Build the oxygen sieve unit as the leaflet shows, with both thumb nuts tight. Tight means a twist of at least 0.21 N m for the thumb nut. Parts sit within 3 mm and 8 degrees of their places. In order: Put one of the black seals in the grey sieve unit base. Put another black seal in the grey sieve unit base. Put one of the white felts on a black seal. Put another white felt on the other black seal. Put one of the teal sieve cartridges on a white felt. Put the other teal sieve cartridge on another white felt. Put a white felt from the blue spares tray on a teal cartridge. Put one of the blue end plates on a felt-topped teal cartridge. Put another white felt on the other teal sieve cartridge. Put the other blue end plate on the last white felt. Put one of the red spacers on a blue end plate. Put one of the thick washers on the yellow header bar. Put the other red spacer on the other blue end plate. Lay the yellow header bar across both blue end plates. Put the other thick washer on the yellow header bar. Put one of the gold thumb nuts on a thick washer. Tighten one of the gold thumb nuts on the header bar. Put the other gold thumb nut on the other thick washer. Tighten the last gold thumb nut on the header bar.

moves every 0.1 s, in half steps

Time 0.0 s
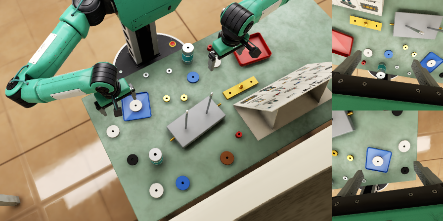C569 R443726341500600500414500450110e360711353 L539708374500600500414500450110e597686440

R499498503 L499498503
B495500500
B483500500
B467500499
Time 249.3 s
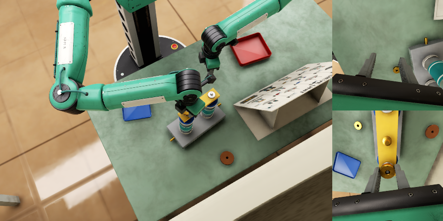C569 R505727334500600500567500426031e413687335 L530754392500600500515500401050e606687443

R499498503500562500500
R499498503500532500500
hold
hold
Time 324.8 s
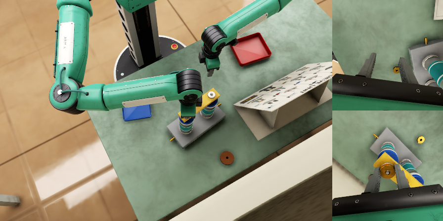C569 R505728334499600499510501600031e413686335 L530754392500600500515500401050e606687443

R499498503500582500500
R499498503500582500500
R499498503499582498500
R499498503499582498500
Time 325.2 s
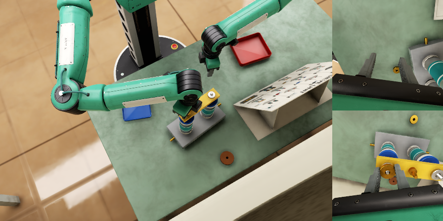C569 R505728334499600500558501581031e413688335 L530754392500600500515500401050e606687443

R499498503500582500500
R499498503500582500500
R501498502500584500500
R500498500500572500500
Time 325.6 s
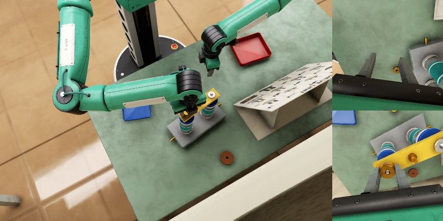C569 R505728333500600500596500528032e414690336 L530754392500600500515500401050e606687443

R499498503500550500500
R499498503500534500500
R499498503500528500500
R499498503500526500500
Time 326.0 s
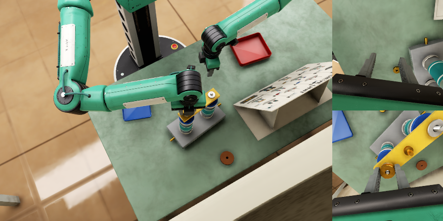C569 R505728334500600500600500503031e414691336 L530754392500600500515500401050e606687443

R499498503500526500500
R500498500500528500500
R500498500500528500500
R499498503499528498500
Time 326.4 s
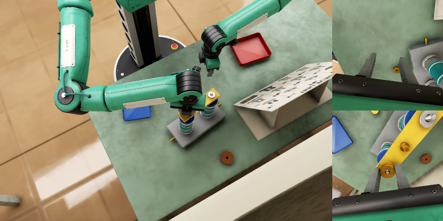C569 R505728333500600501599500484032e414692336 L530754392500600500515500401050e606687443

R499500503500540500504
R499500503500562500500
R499498503500576500500
R498498501500472500500
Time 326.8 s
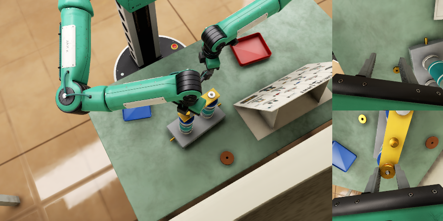C569 R505728334500600501585500448031e414694336 L530754392500600500515500401050e606687443

hold
hold
hold
hold
R498498501500500500516
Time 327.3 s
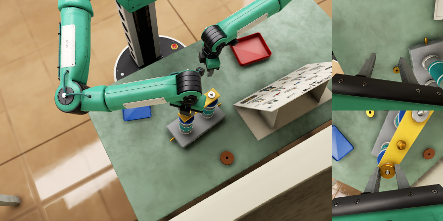C569 R505728334500600501596500472031e414693336 L530754392500600500515500401050e606687443

hold
hold
R499498503
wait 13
R499498503500486500500
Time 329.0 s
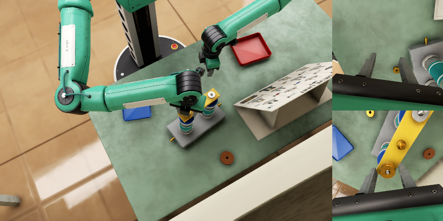C569 R505728334500600501596500472047e414693336 L530754392500600500515500401050e606687443

R499498503500462500500
R499498503500444500500
R498498501500438500500
R498498501500436500500
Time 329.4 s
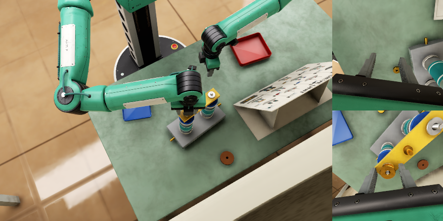C569 R505728334499600501600501507047e414692336 L530754392500600500515500401050e606687443

R498498501500436500500
R499498503500450500500
R499498503499476498500
hold
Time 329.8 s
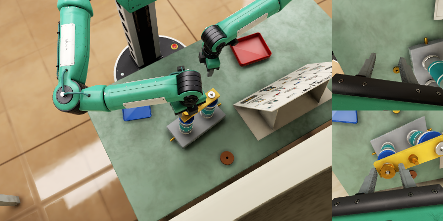C569 R505728334499600501592500539047e414690336 L530754392500600500515500401050e606687443

R499498503500500500500
hold
hold
hold
hold
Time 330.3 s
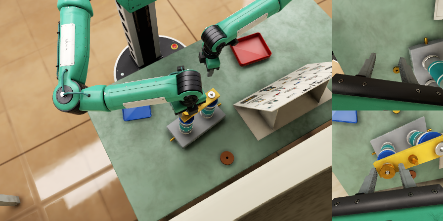C569 R505728334499600501592500540047e414690336 L530754392500600500515500401050e606687443

R498498501500500500460
R498498501500500500460
R498498501500500500460
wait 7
R499498503
hold
hold
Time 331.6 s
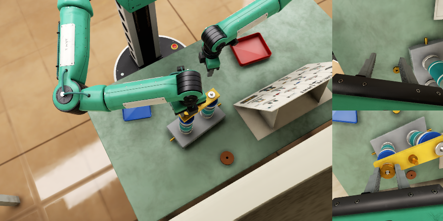C569 R505728334499600501592500540031e414690336 L530754392500600500515500401050e606687443

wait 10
R499498503500506500500
R499498503500514500500
R498498501500520500500
R498498501500520500500
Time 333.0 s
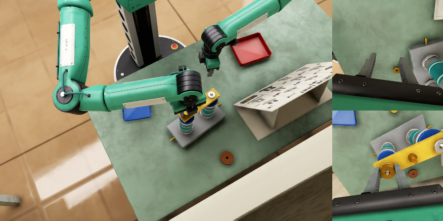C569 R505728334499600501594500533031e414691336 L530754392500600500515500401050e606687443

R498498501498514501500
R498498501498510501500
R499498503500508500500
R499498503500508500500
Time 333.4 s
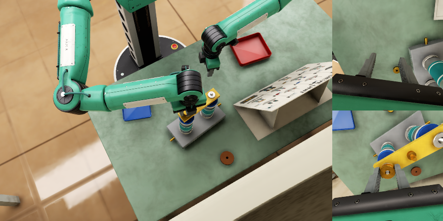C569 R505728334499600501597501525031e414691336 L530754392500600500515500401050e606687443

R499498503500508500500
R498498501500508500500
R498498501500508500500
R498498501500508500500
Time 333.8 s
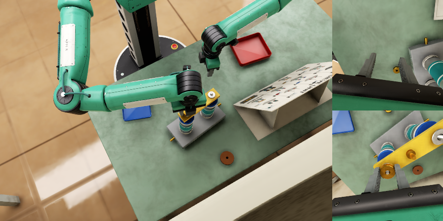C569 R505728334499600501598500520031e414691336 L530754392500600500515500401050e606687443

R498498501500510500500
R499498503500516500500
R499498503499522498500
R499498503499520498500
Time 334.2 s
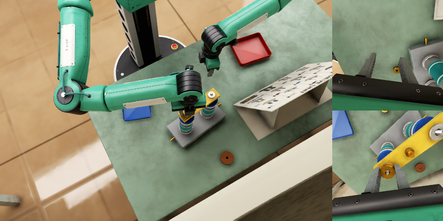C569 R505728334500600501600500509031e414691336 L530754392500600500515500401050e606687443

R498498501500514500500
R498498501500510500500
R498498501500510500500
R498498501498510501500
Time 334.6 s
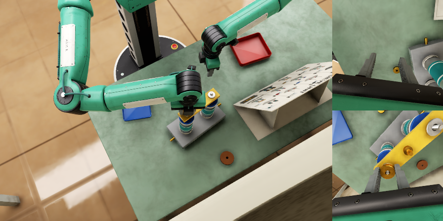C569 R505728334500600501600500501030e414692336 L530754392500600500515500401050e606687443

R498498501498510501500
R498498501500508500500
R499498503500510500500
R499498503500510500500
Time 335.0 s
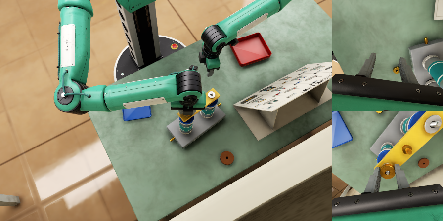C569 R505728334500600501600500496030e414692336 L530754392500600500515500401050e606687443

R498498501500496500500
hold
hold
hold
hold
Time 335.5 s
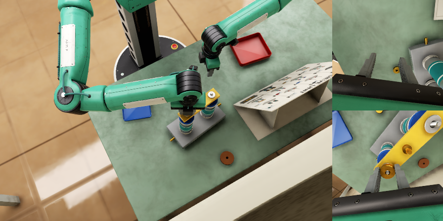C569 R505728334500600501600500497030e414692336 L530754392500600500515500401050e606687443

R499498503500498500517
hold
hold
hold
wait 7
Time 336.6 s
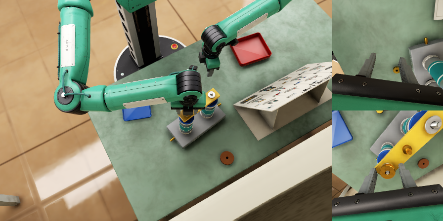C569 R505728334500600501600500498047e414692336 L530754392500600500515500401050e606687443

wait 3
R498490501
R497480502e499476496
R498464501e499456491
R498452501e498444489
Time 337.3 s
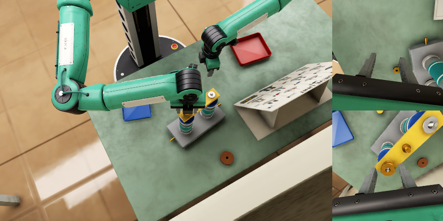C569 R505725334500600501600500498047e413687335 L530754392500600500515500401050e606687443

R491446504e493444490
R480448506e484452494 L498498501
R462462509e464456497 L493502497
R446480510e450466500 L487506492
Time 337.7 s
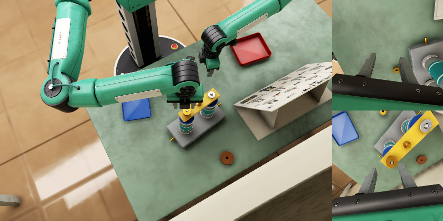C569 R501714335500600501600500498047e409676334 L530754391500600500515500401050e606687443

R432496510 L475516485
R426504509 L467520479
R424506508 L458522473
R421508512 L454522471
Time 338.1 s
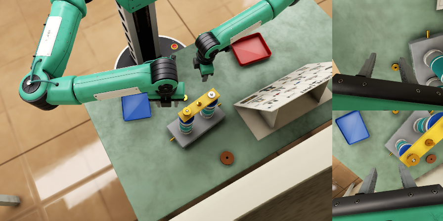C569 R488714336500600501600500498047e394675335 L524758388500600500515500401050e601691436

R423506511 L455522470
R425508510 L455524470
R427514510 L457524471
R429520512 L457524471
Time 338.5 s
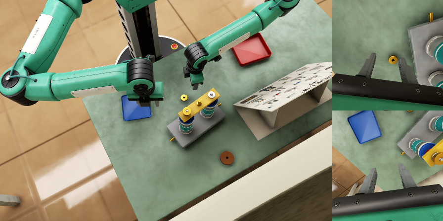C569 R470717338500600501600500498047e378676341 L514764380500600500515500401050e592695428

R431522513 L460530474
R434522516 L467536476
R435524518 L473538482
R437526521 L478538486
